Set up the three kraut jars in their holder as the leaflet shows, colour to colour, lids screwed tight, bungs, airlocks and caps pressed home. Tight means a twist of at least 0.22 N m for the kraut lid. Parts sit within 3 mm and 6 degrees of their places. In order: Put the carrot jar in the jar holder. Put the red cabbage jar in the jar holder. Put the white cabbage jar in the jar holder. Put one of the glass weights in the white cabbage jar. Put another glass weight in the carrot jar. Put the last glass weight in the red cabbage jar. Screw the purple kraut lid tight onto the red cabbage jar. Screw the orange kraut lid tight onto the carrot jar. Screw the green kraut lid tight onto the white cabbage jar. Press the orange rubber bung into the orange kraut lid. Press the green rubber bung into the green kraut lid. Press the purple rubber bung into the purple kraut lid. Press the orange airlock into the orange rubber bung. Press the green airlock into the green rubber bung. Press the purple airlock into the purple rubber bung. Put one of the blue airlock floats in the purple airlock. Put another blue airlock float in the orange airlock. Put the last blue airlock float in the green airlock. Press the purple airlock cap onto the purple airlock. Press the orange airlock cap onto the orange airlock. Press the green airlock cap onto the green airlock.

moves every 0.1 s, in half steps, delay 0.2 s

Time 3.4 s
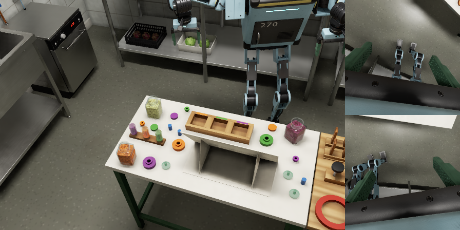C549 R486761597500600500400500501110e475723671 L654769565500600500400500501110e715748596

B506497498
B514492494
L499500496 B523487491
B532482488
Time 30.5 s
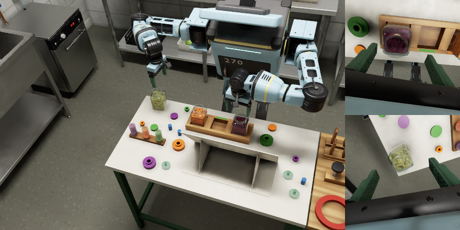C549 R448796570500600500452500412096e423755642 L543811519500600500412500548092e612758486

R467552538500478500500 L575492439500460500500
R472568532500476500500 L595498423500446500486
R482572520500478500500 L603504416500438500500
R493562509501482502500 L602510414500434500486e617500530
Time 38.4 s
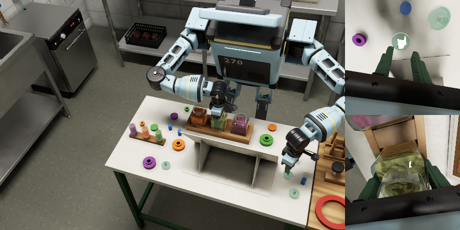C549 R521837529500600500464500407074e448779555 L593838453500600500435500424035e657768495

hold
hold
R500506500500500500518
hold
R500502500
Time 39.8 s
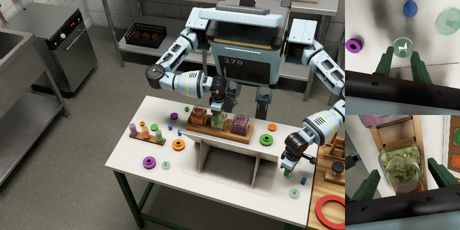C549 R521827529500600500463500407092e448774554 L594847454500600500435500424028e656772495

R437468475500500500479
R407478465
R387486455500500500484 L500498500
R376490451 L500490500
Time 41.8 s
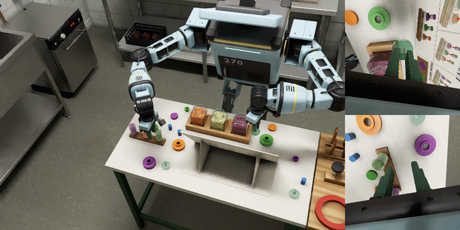C549 R438817497500600500464500407034e430764573 L558813496501600500435500424013e634760487

L407484582
L411494585
L419502584
L436508569
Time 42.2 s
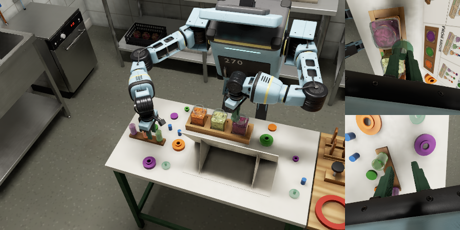C549 R438817497500600500464500407034e430764573 L537807513501600500435500424013e608756486

L458510546
R502500499 L478508521
hold
L500500500
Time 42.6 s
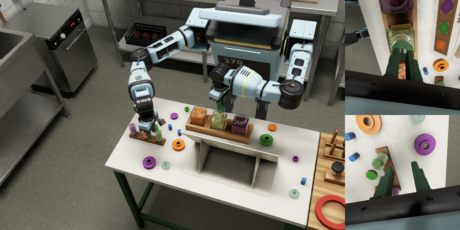C549 R438817497500600500464500407034e430764573 L522808528501600500435500424013e590757491

hold
hold
hold
hold
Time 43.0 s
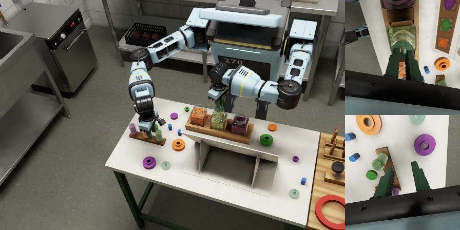C549 R439817497500600500464500407034e430764573 L521809529500600500435500424013e589757492

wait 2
L499522498
L497546499
L498554501
L498550501
L500540500
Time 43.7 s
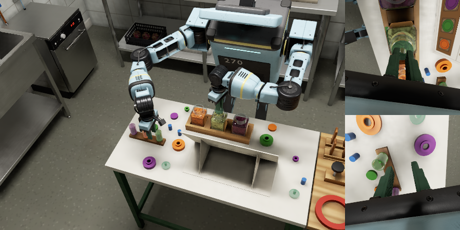C549 R439817497500600500464500407034e430764573 L521814529500600500435500424013e589760492

L500528500
L500514500
hold
L501500502
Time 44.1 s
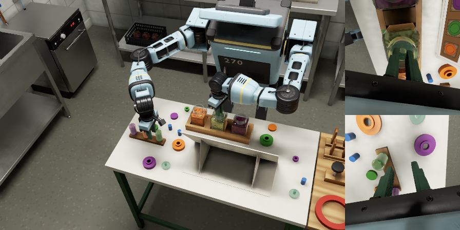C549 R439817497500600500464500407034e430764573 L521823529500600500435500424013e588765492

hold
L500500500498500501514
L500500500498500501505
hold
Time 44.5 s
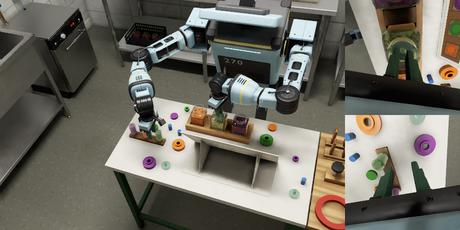C549 R439817497500600500464500407034e430764573 L521823529500600500435500424013e588765492

hold
R503502497 L499496498
R515510477 L499480498
R527520453 L504462494
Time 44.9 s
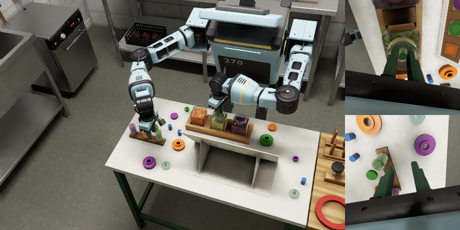C549 R439817497500600500464500407034e430764573 L521823529500600499435499424018e588765492

R539530434 L523454470502506499500
R544540423e560510426 L546454440500510500500
R541552433500500500500 L563456418500512500500
R530560450 L573456406500516500506
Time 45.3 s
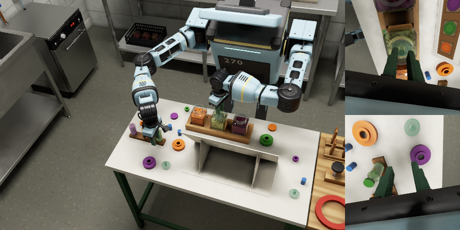C549 R444821488500600500464500407034e436766564 L523816526500600499434500425018e591761491

R517564472 L577458400500518500500
R508558486 L577458398500518500500e602474493
R502534495 L578460395499520498500
L578462395499520498504
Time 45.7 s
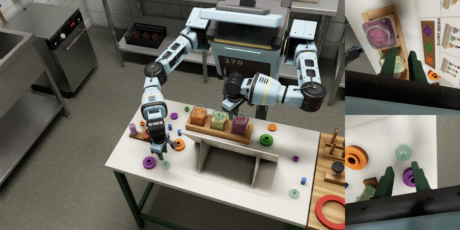C549 R451834476501600501464501407034e448771553 L538807506499600499426499433024e613756486

L577462398502522499500
L577462398500522500500
L578462395499522498500
L580460395499522498506
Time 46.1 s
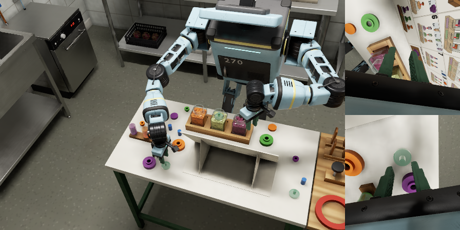C549 R451838476500600500464500407034e449773552 L556798483499600500416500446028e632753487

L579462397500522500500
L578468395498522501500
L578490395497522499500e515490505
L575518399499522498500
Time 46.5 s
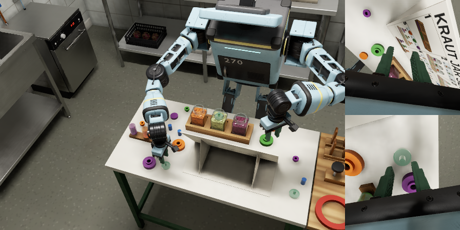C549 R451838476500600500464500407034e449773552 L573789460499600501408500460034e643750489

R500502500 L563558414499522498500
L551596431497520499500
L535620450497520499500
L521630466498520501500
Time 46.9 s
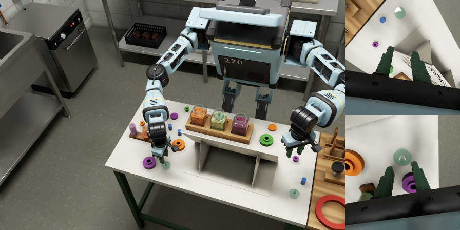C549 R451838476500600500464500407034e449773552 L589793438499600501403500476034e645751490

L512638481498518501500
L505634492497516499500
L501610497499514498500
L499580498500508500500
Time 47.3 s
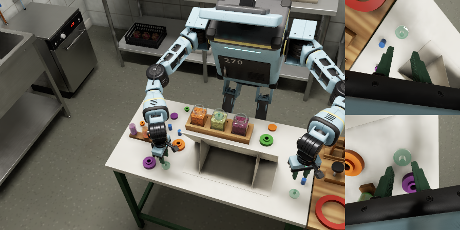C549 R451838476500600500464500407034e449773552 L596820430499600500400499490034e644763489

L498542501498504501500
L498514501
hold
hold
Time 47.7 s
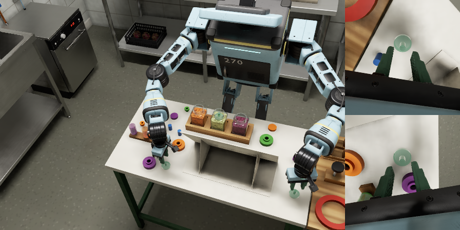C549 R451838476500600500464500407034e449773552 L596838429500600500400500498034e642771490

R500524500
R502546499
R502550499
R502536499500500500472
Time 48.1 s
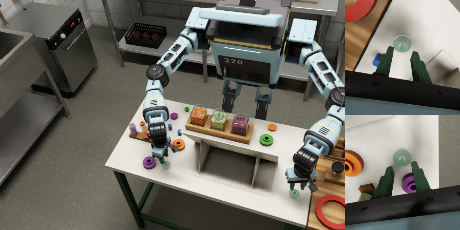C549 R451840476500600500464500407034e450774552 L596838429500600500400500498034e642771490

R500520500
hold
hold
hold
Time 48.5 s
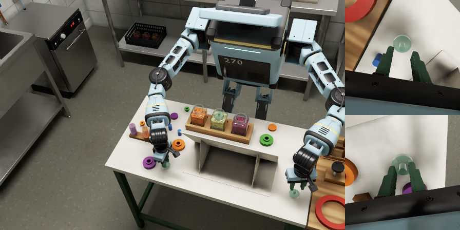C549 R451848476500600500463501407017e452778551 L596838429500600500400500498034e642771490

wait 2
R500490500
R503476501
R509450514
R518428530e452464531
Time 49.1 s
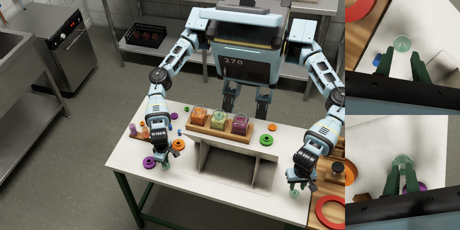C549 R451848476500600500463500407012e452778551 L596838429500600500400500498034e642771490

R531422548e444460543
R544428565
R552430574
R557434583
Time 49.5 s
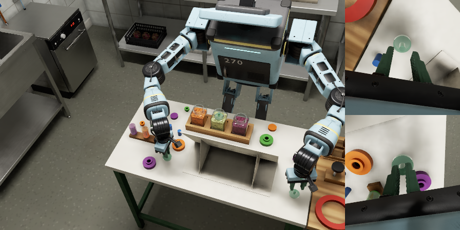C549 R456834482500600500463500407012e443771558 L596838429500600500400500498034e642771490

R562438590
R563442592e469476542
R563448594e477474535
R565450593
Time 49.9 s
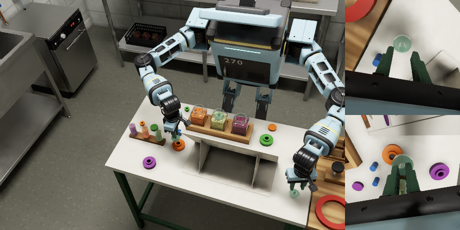C549 R468819499500600499463499407012e433767568 L596838429500600500400500498034e642771490

R566452595
R564458595
R562472590
R557490583e500490500
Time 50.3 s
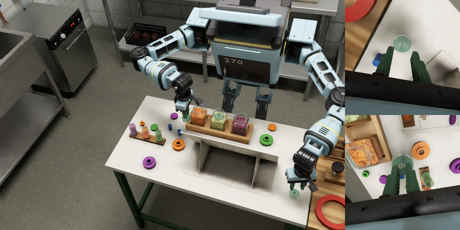C549 R482808520500600499463499407012e429762575 L596838429500600500400500498034e642771490

R542512561
R526528535
R512524515
R504510505
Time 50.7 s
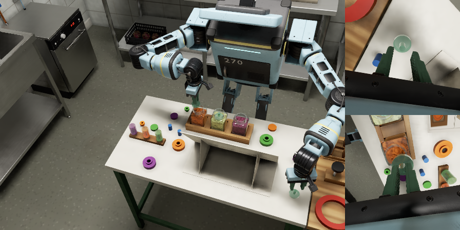C549 R494806537500600500463500407012e428761576 L596838429500600500400500498034e642771490

hold
hold
R501524502
R501546502
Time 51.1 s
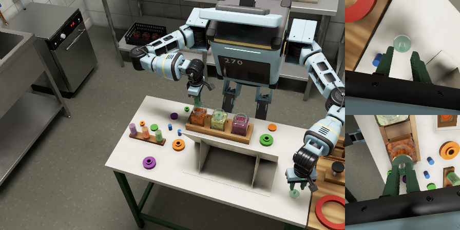C549 R495809539500600500463500407012e428762576 L596838429500600500400500498034e642771490

R501552502498500501500
R500548500
R500540500
R500528500
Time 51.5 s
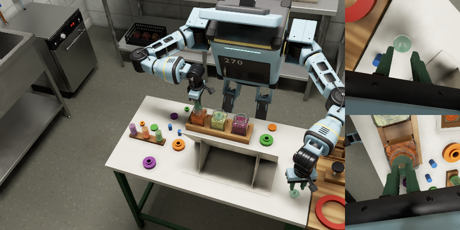C549 R495817539500600500463500407012e428767577 L596838429500600500400500498034e642771490

R500514500
hold
hold
hold
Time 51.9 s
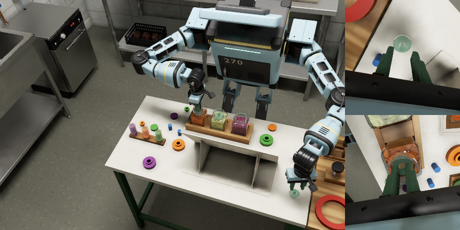C549 R495824539500600500463500407012e429770578 L596838429500600500400500498034e642771490

R500500500500500500515
R500500500500500500506
hold
hold
R500488500 L499512503
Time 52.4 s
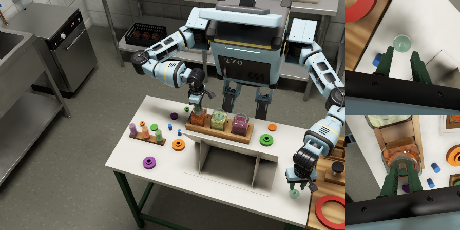C549 R496824539500600499463499407018e429770578 L596838429500600500400500498034e642771490

R500468500 L500534504
R489458489500500500506 L500546504
R470462473 L499542503
R448476453502500499514 L501528502500500500473
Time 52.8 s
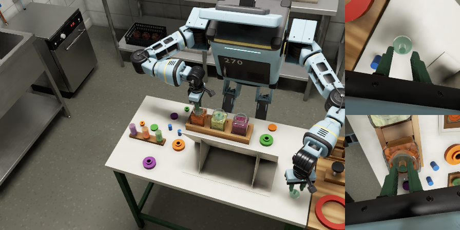C549 R495819539500600499463499407021e428769577 L596843430500600500400500498034e642773490

R426492434e491484516 L500512500
R412504422500500500516
R407512418
R407518418498500501518
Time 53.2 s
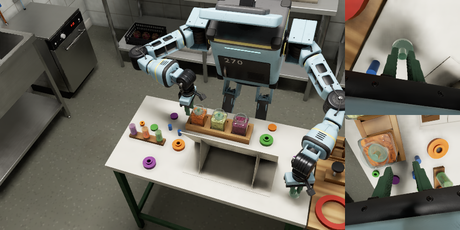C549 R482815527500600500463501407045e427765580 L596848430500600500400500498014e641776490

R408522417
R410524416499500503515e513502473 L500494500
R410526415e519504465 L500484500
R410530416498500501503e524506457 L500458500
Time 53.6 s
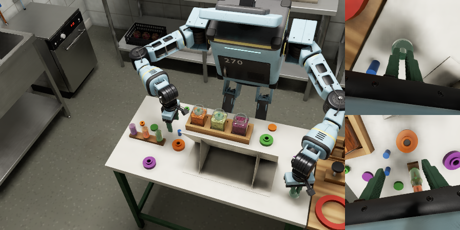C549 R462819509501600500463500407077e427766579 L596848430500600500400500498013e641776490

R414538419 L498422501e513458495
R421540427 L496398501
R435544441499500503500 L497400503
R444546449 L500408504
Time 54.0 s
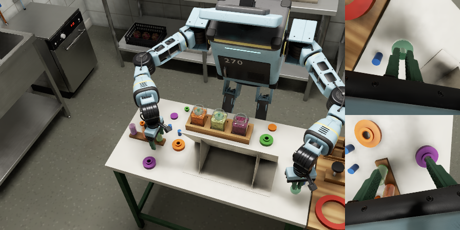C549 R442826491501600500463501407086e433767569 L595835430500600499400500498013e643771490

R458548458 L497394508
R475552473 L492380514
R487538488 L488380524
L479392536
